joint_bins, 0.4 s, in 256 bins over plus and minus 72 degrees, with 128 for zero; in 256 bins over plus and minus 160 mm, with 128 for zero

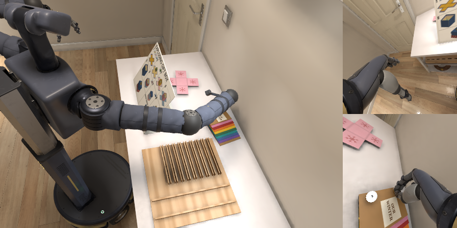R joints 84 54 -102 55 120 -41 -37, 668 -431 67, 3 1 -100, 90 43 3, 5, tips 15 37 124, 23 54 125, 7 59 125, -10 41 66, -22 40 60. L joints 60 124 -41 142 101 -58 30, 312 377 282, 1 0 -100, -100 0 -1, 96, tips 15 12 123, 21 -106 124, 4 -106 125, -13 -107 122, -28 -104 102. Torso joints 661. Base. Camera -168 -729 1002, 50 38 -78, 66 -75 6

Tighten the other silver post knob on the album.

141 131 105 147 97 146 193 48 128 128 129 128 130 128 127 128 129 128 128 128 128 128 128 126 126 131 128 127 126 131 255 128 128 128 128 128 128 128 128 128 128 128 128 128 128 128 128 128 128 128
